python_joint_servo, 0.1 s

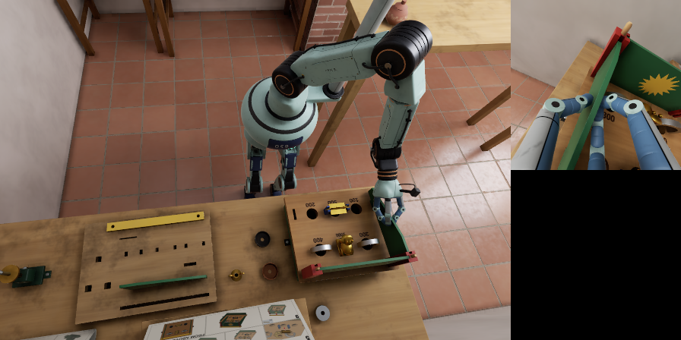R joints -42 33 127 50 -49 76, 480 267 966, 84 3 -54, 0 -100 -6, 3, tips 0 -13 145, 6 6 143, -4 6 142. Torso joints 302. Base. Camera 664 -277 1870, -42 12 -90, 13 99 7
arm.servo_j([-0.734, 0.571, 2.219, 0.876, -0.850, 1.333])
arm.gripper.move(0.003)
arm.move_thumb(0.000, -0.013, 0.145)
arm.move_index(0.006, 0.006, 0.143)
arm.move_middle(-0.004, 0.006, 0.142)
torso.move(0.302)
base.move(0.000, 0.000, 0.000)

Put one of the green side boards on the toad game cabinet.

arm.servo_j([-0.729, 0.578, 2.210, 0.880, -0.833, 1.324])
arm.gripper.move(0.006)
arm.move_thumb(0.000, 0.007, 0.134)
arm.move_index(-0.011, -0.007, 0.129)
arm.move_middle(0.011, -0.006, 0.129)
